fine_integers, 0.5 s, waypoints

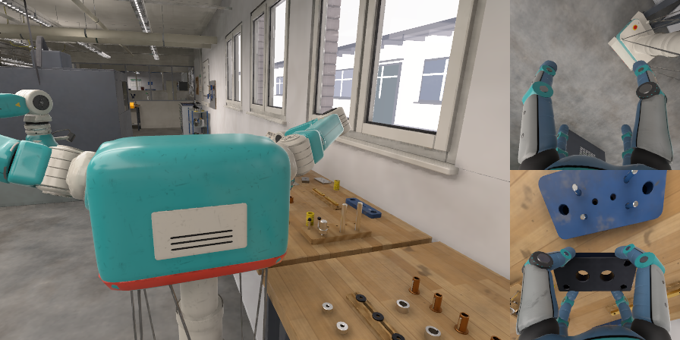R 502 -440 115, 0 -1 -100, 26 -97 1, 77, tips 0 -45 123, 45 0 123, 0 46 123, -46 0 123. L 291 401 278, 0 0 -100, 0 -100 0, 126, tips 0 73 123, 73 0 123, 0 -73 123, -73 0 123. Base. Camera -683 59 529, 92 -28 -26, -29 -96 1
50160,-44047,11487,31093,4061,15,7672,0,-4461,12272,4509,0,12274,0,4552,12299,-4588,0,12283,29069,40091,27792,-31409,-1,23,12610,0,7272,12312,7280,0,12308,0,-7281,12308,-7280,0,12308,0,0,0

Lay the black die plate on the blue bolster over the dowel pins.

56138,-36558,10458,30513,6980,15,6197,0,-737,10934,-691,150,9773,0,-722,9625,613,200,9782,28980,40137,27794,-31417,-1,16,12610,0,7273,12311,7281,0,12307,0,-7281,12308,-7280,0,12308,-36,0,-1
